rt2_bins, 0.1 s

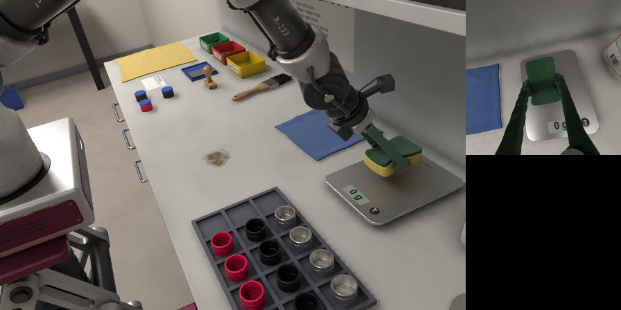R 728 -160 67, 59 0 -81, 0 -100 0, 50. Camera 264 -644 541, 23 79 -56, 91 -38 -16

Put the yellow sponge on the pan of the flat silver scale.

0 128 126 122 128 128 128 125
